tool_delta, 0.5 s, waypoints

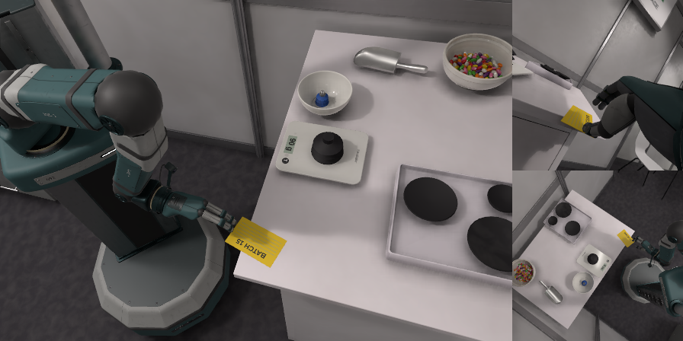R -154 808 403, 69 71 -17, 58 -68 -45, 41, tips 15 19 124, 21 74 125, 4 75 125. Camera 1711, -8 83 56, 100 10 0

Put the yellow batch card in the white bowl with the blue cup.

R494480525500489482499t500500500i500500500m500500500
